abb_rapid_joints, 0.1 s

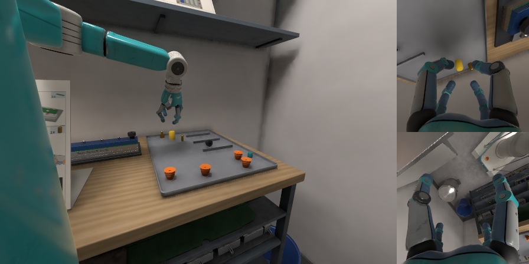R joints 85 54 -69 104 -83 92 158, 447 -180 1044, 0 0 -100, 0 100 0, 126, tips 0 -73 123, 72 0 123, 0 72 123, -72 0 123. L joints 64 93 -70 94 72 -82 26, 443 621 1014, 10 45 -89, -99 -7 -15, 47, tips 0 30 123, 30 0 123, 0 -30 123, -30 0 123. Torso joints 476. Base. Head 50 15. Camera 137 72 1118, 62 74 -26, 77 -64 0
T_ROB_R: MoveAbsJ [85.3,53.5,-69.2,103.6,-83.5,92.2,157.9], vmax, fine, tool0;
T_ROB_R: g_MoveTo 126.1;
T_ROB_R: Set_thumb [0.0,-72.6,123.2];
T_ROB_R: Set_index [72.4,0.0,123.3];
T_ROB_R: Set_middle [0.0,72.4,123.3];
T_ROB_R: Set_ring [-72.4,0.0,123.3];
T_ROB_L: MoveAbsJ [63.8,92.9,-70.3,94.2,72.0,-81.5,26.2], vmax, fine, tool0;
T_ROB_L: g_MoveTo 47.3;
T_ROB_L: Set_thumb [0.0,30.4,123.0];
T_ROB_L: Set_index [30.2,0.0,122.9];
T_ROB_L: Set_middle [0.0,-30.3,122.8];
T_ROB_L: Set_ring [-30.4,0.0,123.0];
Set_torso [475.5];
Set_base [0.0,0.0,0.0];
Set_head [49.9,15.0];

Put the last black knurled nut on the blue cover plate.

T_ROB_R: Set_thumb [0.0,-72.5,123.2];
T_ROB_R: Set_index [72.3,0.0,123.3];
T_ROB_R: Set_middle [0.0,72.3,123.3];
T_ROB_L: MoveAbsJ [66.9,82.8,-69.9,87.9,65.3,-86.9,37.1], vmax, fine, tool0;
T_ROB_L: g_MoveTo 53.7;
T_ROB_L: Set_thumb [0.0,33.6,123.0];
T_ROB_L: Set_index [33.6,0.0,122.9];
T_ROB_L: Set_middle [0.0,-33.7,122.8];
T_ROB_L: Set_ring [-32.9,0.0,123.0];
Set_base [0.1,0.0,0.0];
